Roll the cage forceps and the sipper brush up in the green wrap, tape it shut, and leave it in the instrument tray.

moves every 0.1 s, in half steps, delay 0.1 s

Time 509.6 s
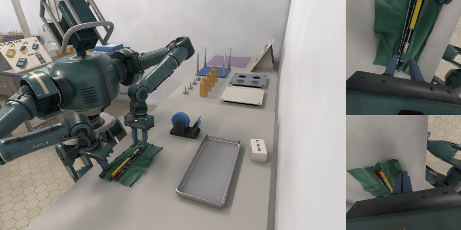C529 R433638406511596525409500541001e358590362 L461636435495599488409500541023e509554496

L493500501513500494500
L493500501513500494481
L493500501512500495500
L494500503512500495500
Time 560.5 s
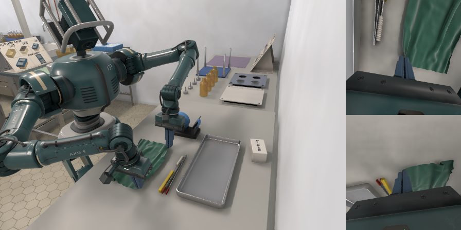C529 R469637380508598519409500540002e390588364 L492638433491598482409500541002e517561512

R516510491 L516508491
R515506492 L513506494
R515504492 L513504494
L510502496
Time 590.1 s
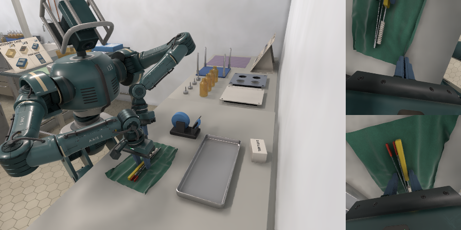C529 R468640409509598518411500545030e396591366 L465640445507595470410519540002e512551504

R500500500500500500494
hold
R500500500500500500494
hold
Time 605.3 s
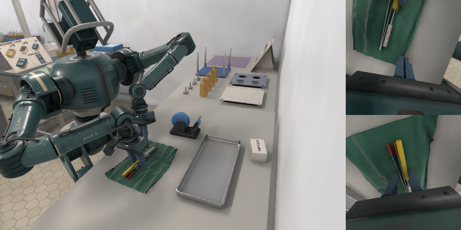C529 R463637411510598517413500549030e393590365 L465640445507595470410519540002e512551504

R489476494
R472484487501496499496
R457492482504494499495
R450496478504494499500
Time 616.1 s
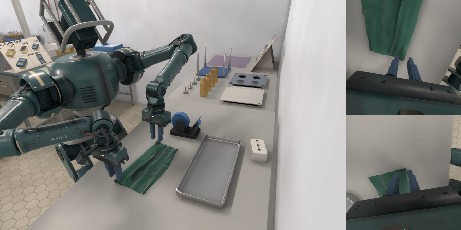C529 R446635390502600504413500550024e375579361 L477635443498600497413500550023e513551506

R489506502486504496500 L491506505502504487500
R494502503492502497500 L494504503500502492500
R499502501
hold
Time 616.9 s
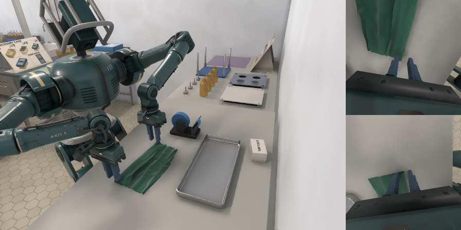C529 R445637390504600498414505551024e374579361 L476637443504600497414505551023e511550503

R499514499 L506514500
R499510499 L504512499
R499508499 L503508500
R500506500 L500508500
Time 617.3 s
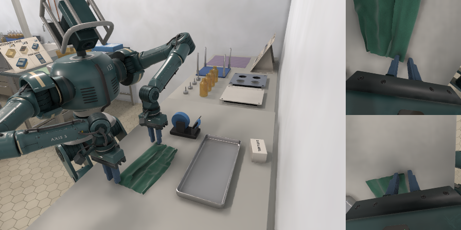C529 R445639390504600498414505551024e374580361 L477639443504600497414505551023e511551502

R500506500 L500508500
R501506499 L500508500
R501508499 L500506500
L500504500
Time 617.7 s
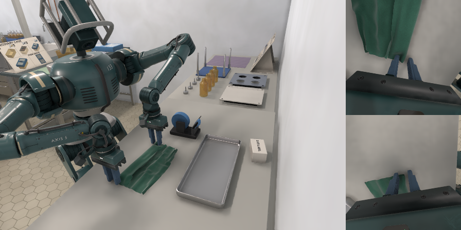C529 R445640390504600498414505551024e374581361 L477641443504600497414505551023e511552502

hold
hold
R500500500 L500502500
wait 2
R500502500500500500495 L500502500500500500495
hold
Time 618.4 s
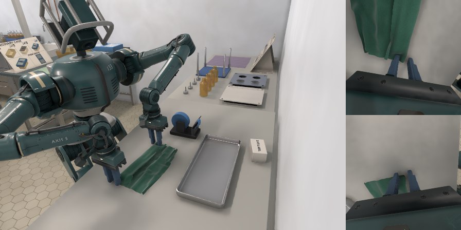C529 R445641390504600498414505551019e374581361 L477641443504600497414505551018e511552502

L500502500500500500495
R500500500500500500495
L500502500500500500496
R500500500500500500496
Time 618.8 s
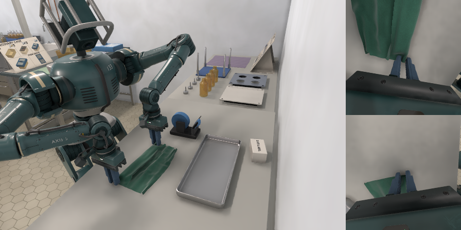C529 R445641390504600498414505551010e374581361 L477641443504600497414505551010e511552502

L500502500500500500497
R500500500500500500497
L500502500500500500497
R500500500500500500497
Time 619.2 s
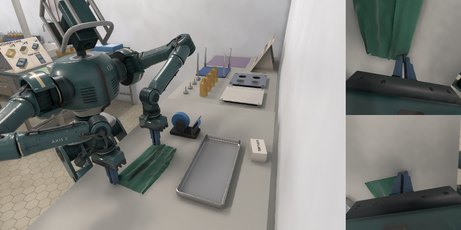C529 R445641390504600498414505551004e374581361 L477641443504600497414505551002e511552502

hold
hold
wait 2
R501498499501500501505 L501498501503500503500
R501494499503500506500e507490499 L501494501505500506500
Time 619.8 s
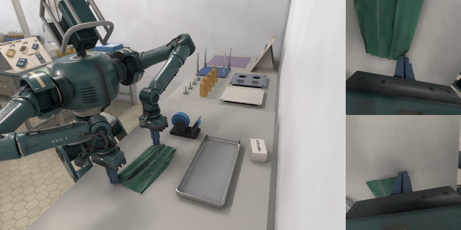C529 R445641390504600498414504551002e374581361 L477641443504600497414504551002e511552502

R501490499504500507500 L503492500504500507500
R501488499504500507500 L503490497504500507500
R501490499504500507500 L501490499504500507500
R503490497504500507500 L501490499504500504500
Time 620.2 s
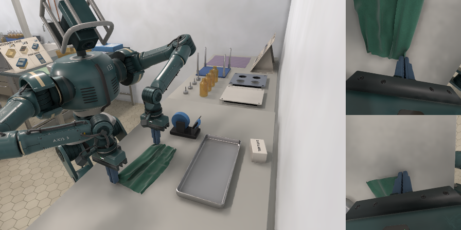C529 R445639390500600501414499551002e376579361 L478639443499600500414499551002e512553503

R503492497504500507500 L501490499504500507500
R506490497505500509500 L503490497505500509500
R507490496505500509500 L506492497507500510500
R507492496505500509500 L506494497507500510500
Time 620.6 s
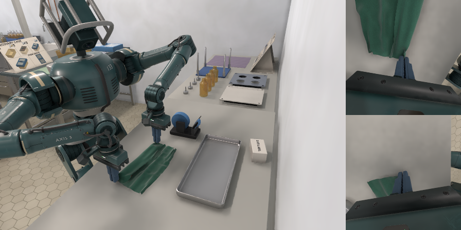C529 R446637389494600504414492551002e379579361 L478637443494600504414493551002e513554504

R507492496505500509500 L506492497505500509500
R507492496505500509500 L506492497505500509500
R507492496507500510500 L507494496507500510500
R507494496508500512500 L506496495506500513500
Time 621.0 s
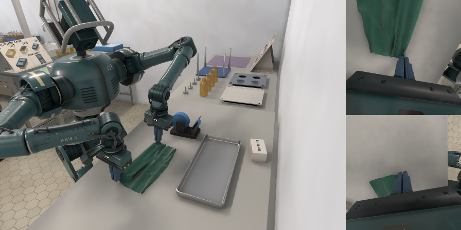C529 R448635388486599509415484550002e383578362 L480636442486599508415484550002e514556504

R509496495506500513500 L506496495506500513500
R509498495506500513500 L506496495507500510500
R509496495506500513500 L507496496507500510500
R507496496507500510500 L506496497507500510500
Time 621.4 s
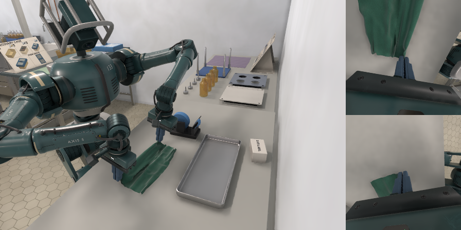C529 R449634387478597513417475549002e389578363 L481635441478597512417475550002e514559503

R504496499 L506498497504500507500
R501498499501500501500 L501500499
hold
R500500500
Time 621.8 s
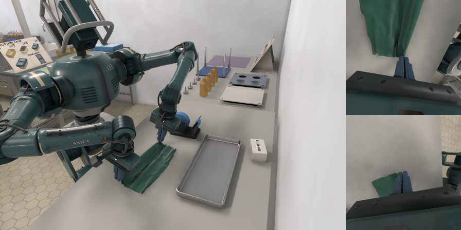C529 R450633387475596515418471549002e390578363 L482635441474596515418470549002e514560503

hold
hold
R500498500501500501500 L500498500503500503500
R500496497503500506500 L500496500
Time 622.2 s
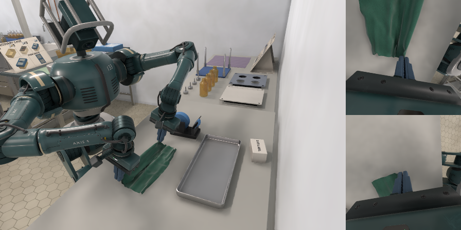C529 R450633387475596515418471549002e391578363 L482635441474596515418470549002e514560502

R501494499503500506500 L500494500504500504500
R500494500503500506500 L503492500503500506500
R501494501 L503492500503500506500
R501494499503500503500 L500494500
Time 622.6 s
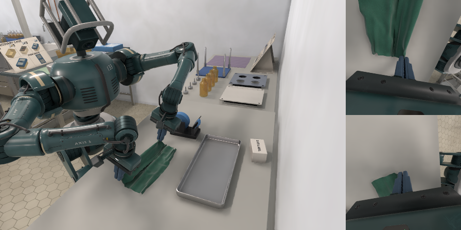C529 R450632387471594517419466548002e392578364 L482633441470594517419466548002e514561502

R501496499503500503500 L500496500503500503500
L500498500501500501500
hold
hold
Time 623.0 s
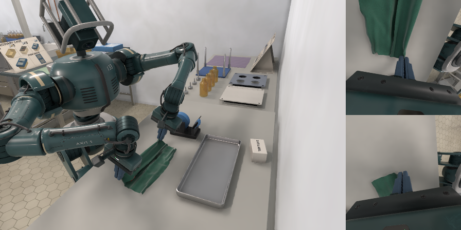C529 R450632386470594519420465548002e393578364 L482632441469593518420465548002e514561502

hold
hold
R506502497501500504500 L506502497503500503500
R509504495503500506500 L509504495503500506500
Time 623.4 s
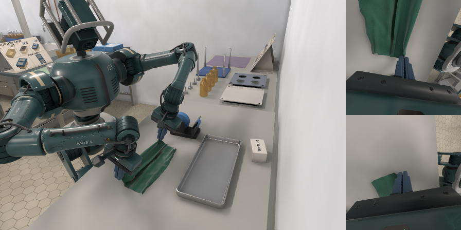C529 R451632386469593519420464548002e394578364 L482632441469593518420464548002e514561502

R513506494504500507500 L510506493504500507500
R510504493504500507500 L509504495504500507500
R510504493504500507500 L509504495505500506500
R509504495503500506500e515496505 L510504496504500504500
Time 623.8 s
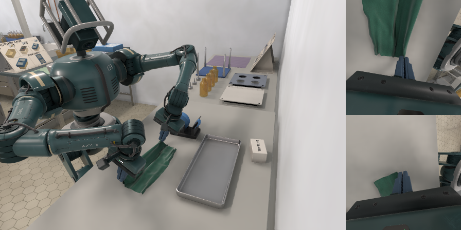C529 R453633385465591521422459547002e398579366 L484633439465591521422459547002e514564500

R510504496504500504500e515492505 L507504496503500506500
R512502495503500503500e517490506 L507504496501500504500e499504496
R510504493501500504500e518492508 L507504496501500504500e498504491
R509502495501500504500e518490508 L509504495504500504500
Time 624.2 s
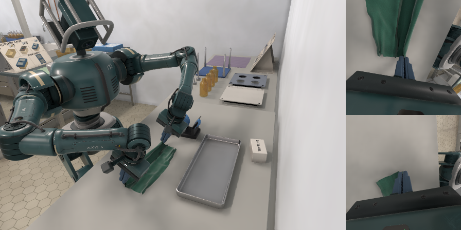C529 R455634384462590523423456546002e402578367 L485634439462590522423456546002e514565499

R506500495
R501500499501500501500
R500500500
hold
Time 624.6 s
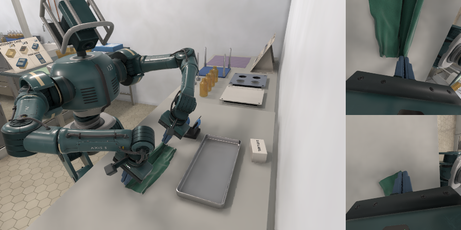C529 R456634383460589524424454545002e403577368 L486635438460588524424453545002e514566498

L500500500
hold
hold
hold
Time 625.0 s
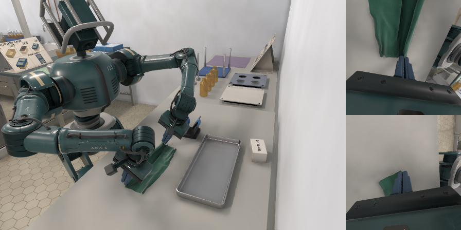C529 R456634383460589524424454545002e403577368 L486635438460589524424454545002e514566498

hold
R496500501501502489500 L499500501489498494500
R494502503498504477500 L494502503481496488500
R493502504499506472500 L491502505477494486500
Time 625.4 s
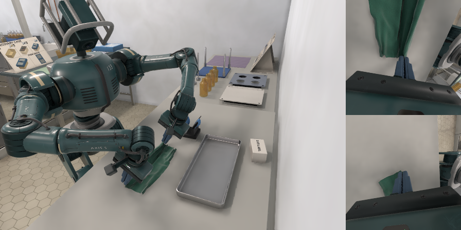C529 R456634383465590524422457546002e399577366 L486635438462591519422458547002e515564501

R491502505499506472500 L493504504477494486500
R493504504500504473500 L496504504477496486500
R491506505501504475500 L494504503478498488500
R490506504503504476500 L493504504478498490500
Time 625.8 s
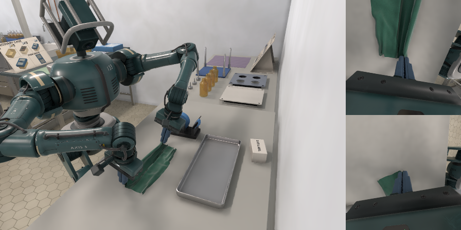C529 R454635384484596524417474549002e387578362 L485635439472596503417474550002e517561509

R491504505501504477500 L494504505478496490500
R494502503501502486500 L496502504
R499500501500500494500
L501500499500500500500
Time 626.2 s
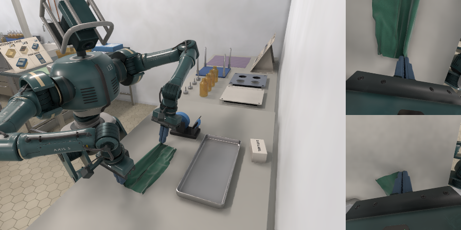C529 R452635385498597525415485551002e379579361 L483636440477597490415485550002e517561514

hold
R499500501499500499500 L500500500499500499500
R496502501496500493500 L497502503495500494500
R494504503492500485500 L496504504491500487500e497482506
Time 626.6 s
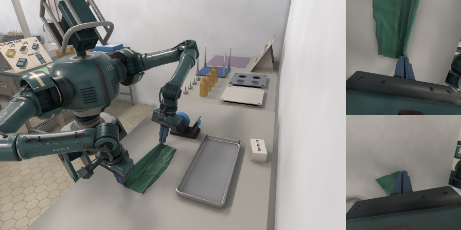C529 R452635385498597524415486551002e378579361 L484636440478597490415486551002e517560515

R493504504491500481500 L494504503488500484500e495476507
R493504504492500480500 L494502503487500482500
R493506504494500481500 L494504503485500484500
R494504505492500480500 L496504504485500484500
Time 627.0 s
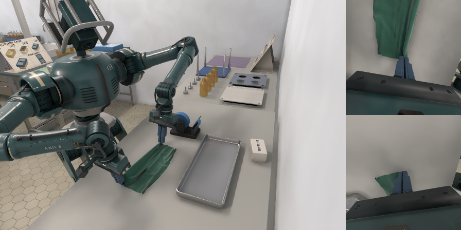C529 R451637386513597518414502551002e370579361 L482637440490597480414502551002e516556516

R494504505492500480500 L494504505487500485500
R493502504494500481500 L493504504488500487500
R494502503498500489500 L496502501492500491500
hold
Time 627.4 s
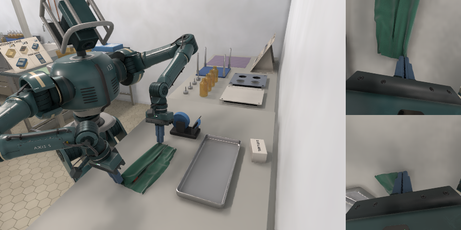C529 R449637387525596514415514551002e363580361 L481638441499596472415514550002e516554517

L500500500
hold
R500500500499500499514 L500500500500500500506
R500500500497500497507 L500500500497500497500
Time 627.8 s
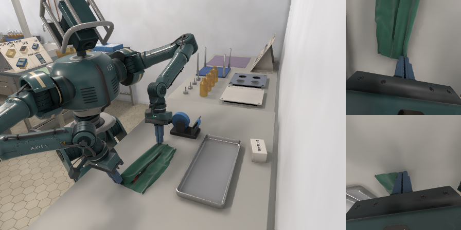C529 R449637387525596514415515551004e363581361 L481638441499596471415515550006e516554517

R500502500496500496508 L500500500497500494507
R499502501497500494500 L500500500497500494500
R497502500497500494508 L500502500497500494503
R496500493504498496500 L501500507500500500500
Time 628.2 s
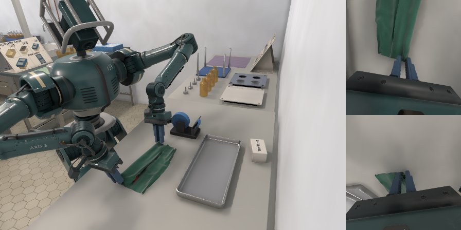C529 R449638387529595512416519550016e361581361 L481638441503595469416519550016e516553516

R496500487513498499503 L505498514503500506503
R492498483515498502500 L506498516504500507500
R491498484515498502503e487494501 L506498516504500507503
R491498484517498501500 L506498516505500509500e502500520
